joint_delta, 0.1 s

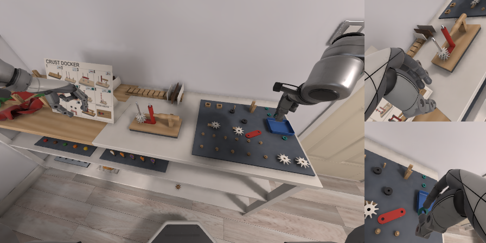R joints 115 95 -112 125 -110 70 -93, 506 -371 180, 0 0 -100, 86 -50 0, 4, tips 17 37 122, 19 65 123, 7 49 68, -11 46 60. L joints 120 107 -130 107 -55 43 144, 511 406 204, 0 0 -100, -78 62 0, 30, tips 15 -28 135, 26 -74 136, 7 -74 135, -11 -44 71. Torso joints 632. Base. Head 0 46. Camera 134 1 532, 70 0 -72, 0 -100 0

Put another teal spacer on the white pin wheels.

R507426522487542512530496t500506498i501495498m500499501r500499500 L500501500500501501499499t500500500r500500500 B500500500 E500500
